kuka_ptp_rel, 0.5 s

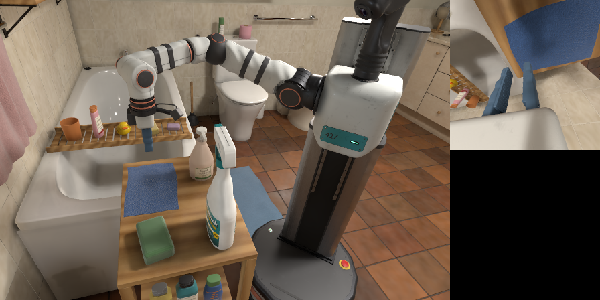R joints -14 110 69 -67 84 -152, 375 -476 893, 0 0 -100, 74 68 0, 27. Torso joints 624. Camera 834 7 1334, -73 -38 -57, -49 87 5

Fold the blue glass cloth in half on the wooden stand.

PTP_REL {A1 0.25, A2 -0.04, A3 -0.11, A4 -0.11, A5 0.26, A6 -0.10}
SET_torso({t1 -44.2})
